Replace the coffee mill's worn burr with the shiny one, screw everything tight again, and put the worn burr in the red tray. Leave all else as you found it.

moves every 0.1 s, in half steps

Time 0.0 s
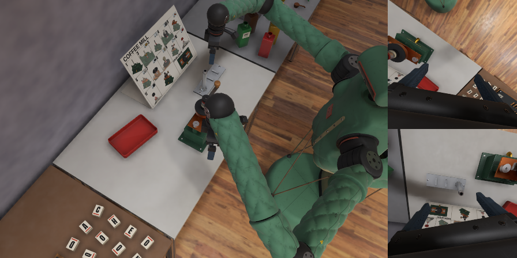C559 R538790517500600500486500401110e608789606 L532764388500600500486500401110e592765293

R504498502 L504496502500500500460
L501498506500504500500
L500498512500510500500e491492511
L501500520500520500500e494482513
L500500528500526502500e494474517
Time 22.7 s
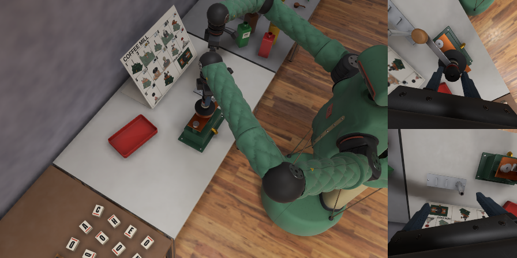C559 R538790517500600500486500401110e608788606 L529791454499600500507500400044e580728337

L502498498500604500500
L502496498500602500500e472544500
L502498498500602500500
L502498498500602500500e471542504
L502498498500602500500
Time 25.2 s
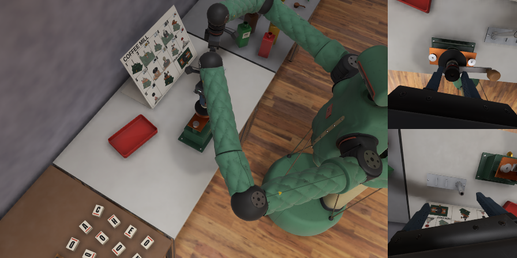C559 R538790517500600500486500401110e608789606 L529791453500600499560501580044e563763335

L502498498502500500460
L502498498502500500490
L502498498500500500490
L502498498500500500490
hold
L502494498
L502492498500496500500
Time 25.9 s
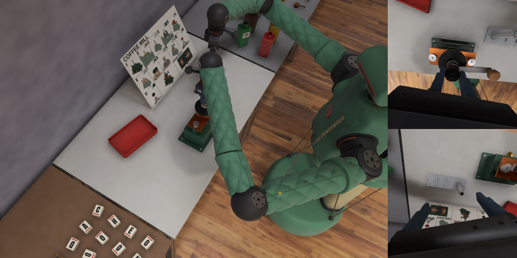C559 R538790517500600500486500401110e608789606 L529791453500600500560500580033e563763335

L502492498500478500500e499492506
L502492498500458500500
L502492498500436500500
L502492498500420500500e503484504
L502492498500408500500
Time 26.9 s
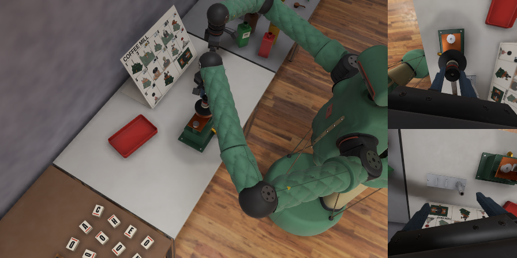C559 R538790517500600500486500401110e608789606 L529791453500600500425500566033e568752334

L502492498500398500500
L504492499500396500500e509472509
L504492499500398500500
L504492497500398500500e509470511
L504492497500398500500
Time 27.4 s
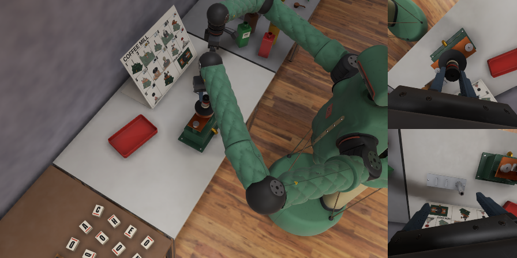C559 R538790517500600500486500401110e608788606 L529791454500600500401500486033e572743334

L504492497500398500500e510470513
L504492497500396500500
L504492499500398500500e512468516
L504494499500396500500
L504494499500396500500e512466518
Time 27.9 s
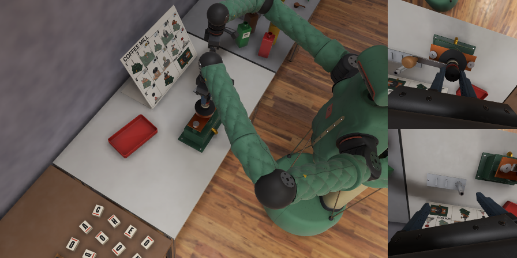C559 R538790517500600500486500401110e608788606 L529791454500600501463501407033e577734336

L504494499500396500500
L504494499500396500500e515466522
L504494499500398500500
L504494499500398500500e515464524
L504494499500398500500
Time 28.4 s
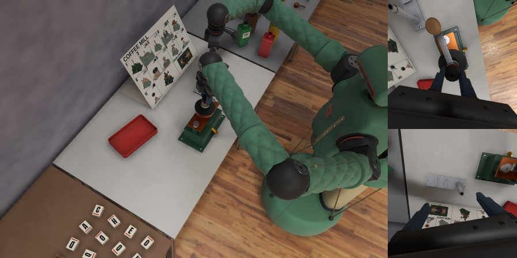C559 R538790517500600500486500401110e608789606 L529790454500600500554501416033e583723339

L504494499500400500500e518460531
L504494499500402500500
L504494499500410500500e516466530
L504494499500428500500
L504494499500446500500
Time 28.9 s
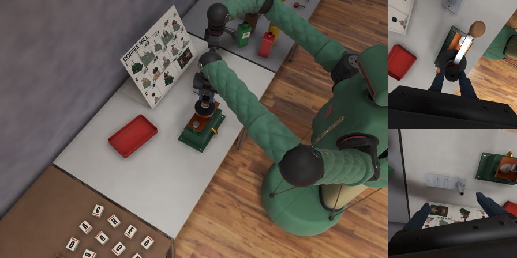C559 R538790517500600500486500401110e608788606 L529790453499600500598501480033e590712344

L504494499500470500500
L504494499500490500500
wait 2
L504494499500502500514
L504494499500502500511
hold
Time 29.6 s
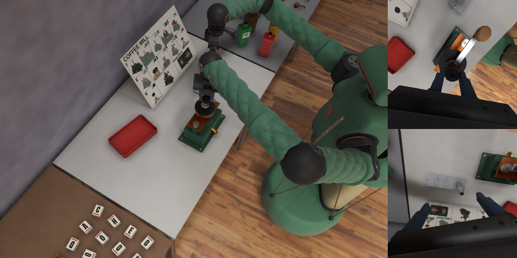C559 R538790517500600500486500401110e608788606 L529790453499600500599501489036e591710345

hold
L502498498500500500500
hold
L500498498
hold
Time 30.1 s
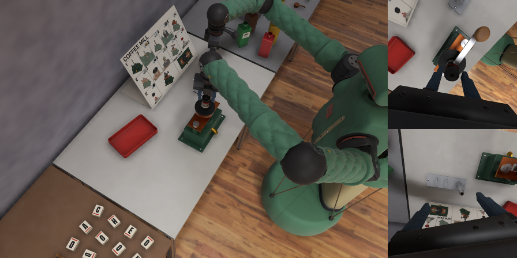C559 R538790517500600500486500401110e608789606 L529790454500600500599500489044e591710345

L502498498
L502502498
L502502496500512500500e485512508
L502500496500532500500
L502496498500554500500
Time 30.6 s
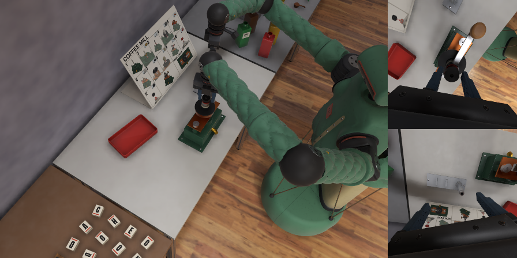C559 R538790517500600500486500401110e608789606 L529791454499600500596501473044e591711344

L502498498500572500500e465542491
L501498496502588500500
L502498496500596500500e461550489
L502498498500600500500
L504498499500604500500e464550495
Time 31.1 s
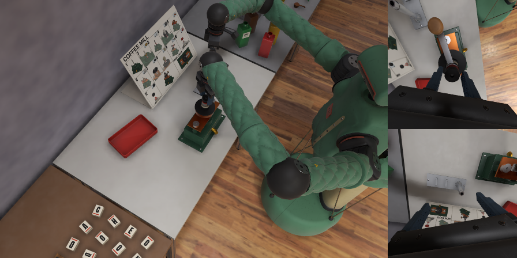C559 R538790517500600500486500401110e608788606 L529791454499600500542501409044e583722339

L502498498500602500500
L502496498500600500500e466548498
L502498498500600500500
L502498498500604500500e470546500
L502498498498604500500
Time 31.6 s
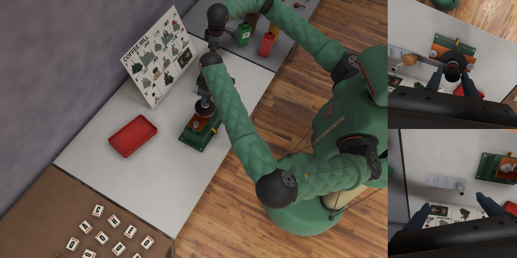C559 R538790517500600500486500401110e608789606 L530791454500600500450500413044e577733336

L502496498498604500500e471544504
L502498498500600500500e473542503
L500498498500600500500
L502498498500604500500e475542505
L502498498500604500500
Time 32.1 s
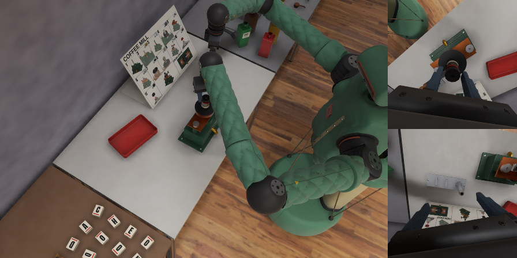C559 R538790517500600500486500401110e608789606 L530791453500600500401500490044e572743334

L502498498500602500500e477538505
L502498498500602500500
L502498498500604500500e479538507
L502498498500604500500
L502496498500604500500e481536510
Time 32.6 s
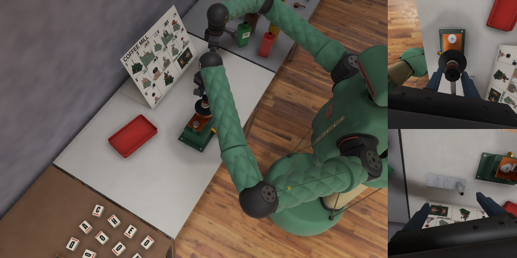C559 R538790517500600500486500401110e608789606 L529791453500600500435500576044e568752334

L502498498500600500500
L502498498500600500500e483534510
L502498498500604500500
L502496498500598502500e485532508
L502498498500594500500
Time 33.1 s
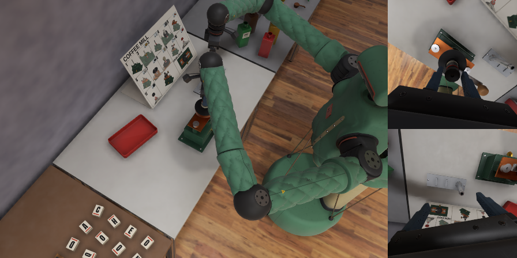C559 R538790517500600500486500401110e608789606 L529791453500600500513500599044e565759335

L502496498500582500500e487526508
L502498498500564500500
L502496498500542500500
L502498498500520500500
hold
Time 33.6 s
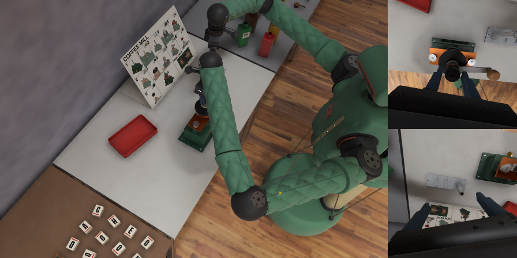C559 R538790517500600500486500401110e608789606 L529791453500600499560501580044e563763335

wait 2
L502498498500500500460
L502498498500500500460
L502498498500500500460
L502496498500500500490
L502496498502500500490
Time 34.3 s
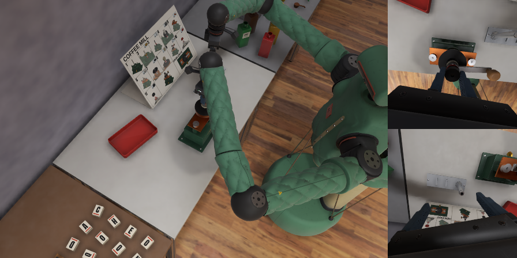C559 R538790517500600500486500401110e608789606 L529791453500600499560501580033e563763335

L502496498502500500490
L502494498
L502490498500500500500
L502488498500488500500
L502488498500468500500e499490506
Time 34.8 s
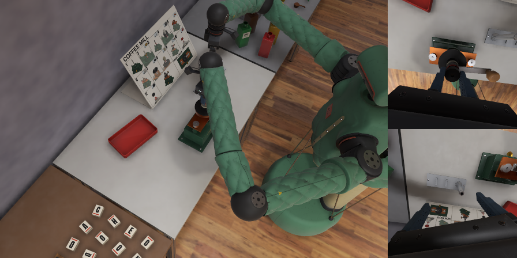C559 R538790517500600500486500401110e608789606 L529791453500600500555500584033e563763335

L502488498500446500500
L502488498500426500500
L502488498500412500500e505480507
L502488498500404500500
L502488498500400500500e507474505
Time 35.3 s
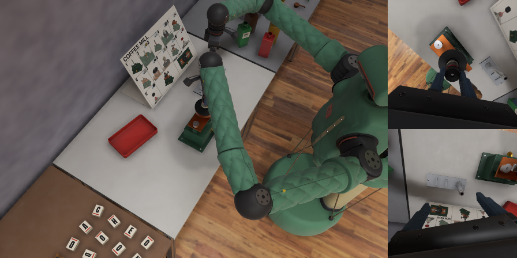C559 R538790517500600500486500401110e608788606 L529791453500600499483501598033e565758334

L502488498500398500500
L502488498500396502500e509472507
L502488498500396502500
L502488498500396500500e509472507
L502488498500398500500
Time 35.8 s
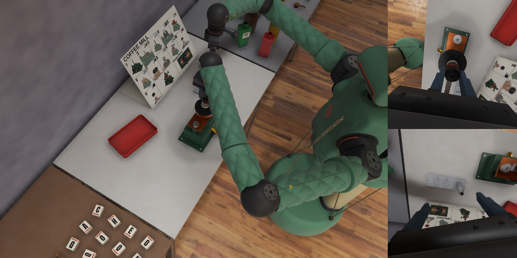C559 R538790517500600500486500401110e608789606 L529791453501600500413501550033e569749334

L502488496500398502500e509470509
L504488497500396500500
L504488497500398500500e511470511
L504488499500398500500
L504490499500396500500e512466516
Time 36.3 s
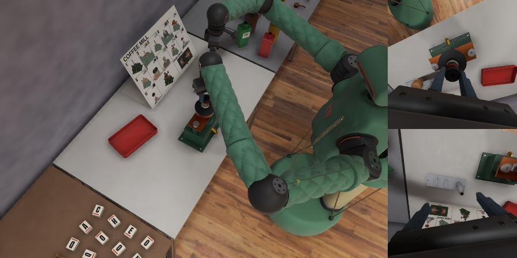C559 R538790517500600500486500401110e608789606 L529791454500600500413500450033e573741335

L504490497500398500500
L504490497500398500500e512466516
L504490497500400500500
L504490499500398500500e514466520
L504488499500396500500
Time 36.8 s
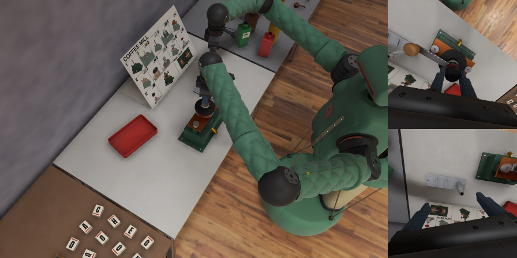C559 R538790517500600500486500401110e608788606 L529790454500600501491501400033e579730336

L504490499500398500500e513464522
L504490499500398500500
L504490499500396500500e517462526
L504490499500398500500
L504490499500400500500e520462531
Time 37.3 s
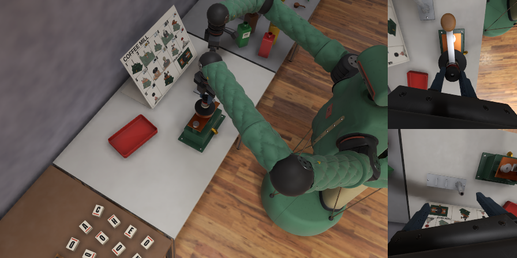C559 R538790517500600500486500401110e608789606 L529790454499600500576501435033e585719340

L504490499500408500500
L504490499500418500500e514468530
L504490499500436500500
L504490499500458500500
L504490499500480500500
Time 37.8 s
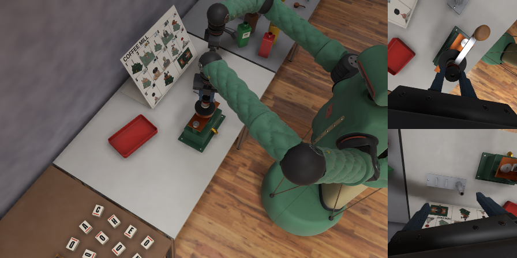C559 R538790517500600500486500401110e608788606 L529790453499600500599501488033e591710345

hold
hold
L504490499500502500515
L504490499500502500511
hold
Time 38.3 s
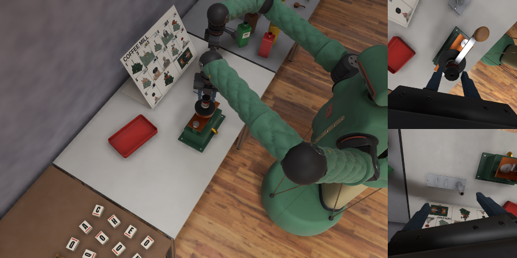C559 R538790517500600500486500401110e608788606 L529789453499600500599501489044e592710345

hold
hold
hold
L500498498
L502500498
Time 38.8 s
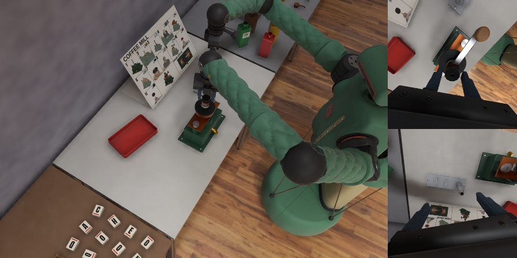C559 R538790517500600500486500401110e608789606 L529790454499600500599500489044e592710345

L502502498500504500500
L502502496500520500500e481516504
L502500496500542500500
L502498496500566500500e469538492
L502498498500580500500
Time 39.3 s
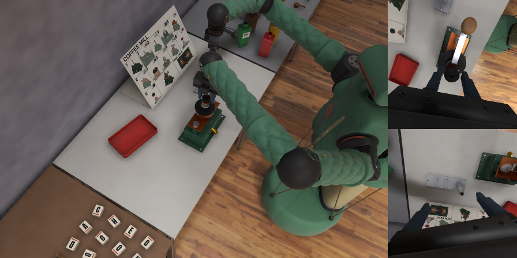C559 R538790517500600500486500401110e608789606 L529790454499600500588500453044e589714343

L502496498500590500500e463550489
L502498498500598498500e461552489
L502498496500602500500
L502498498500604500500e463552491
L502498498500602500500
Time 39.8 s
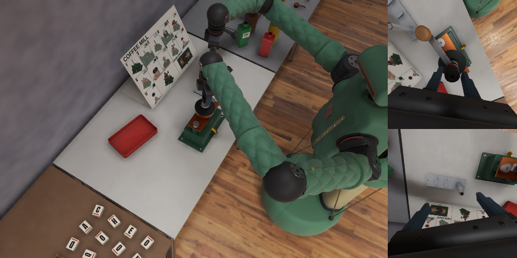C559 R538790517500600500486500401110e608789606 L529790454499600500525500403044e581725338

L502498498500604500500e468548498
L500498498500604500500
L502498498500602500500e469544502
L502498498500602500500
L504496499500600500500e473542503
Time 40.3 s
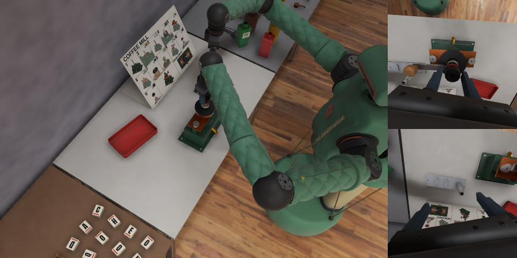C559 R538790517500600500486500401110e608788606 L530790454500600501428500430044e575736335

L502498498500604500500
L502496498500602500500e475540505
L502498498498604500500
L502498498500602500500e477538507
L502500498500604500500
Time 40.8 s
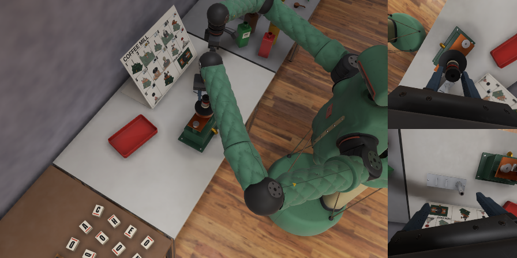C559 R538790517500600500486500401110e608789606 L530790453500600500402500518044e571746334

L502496498500600500500e479538507
L502498498500602500500
L502498498500602500500e481536508
L502498498500604502500
L502496498500604502500e481534510
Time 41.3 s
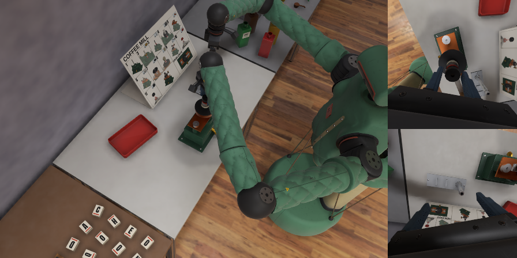C559 R538790517500600500486500401110e608789606 L530790453500600500458500591044e567754334

L502498498500602500500
L502498498500602500500e483534510
L502498498500596500500
L502496498500586500500e487528510
L502498498500572500500
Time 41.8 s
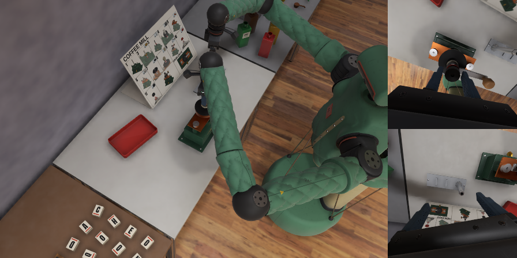C559 R538790517500600500486500401110e608789606 L529790453500600500543500590044e564761335

L502498498500556500500
L502496498500530500500
hold
L502498500500502500500
hold
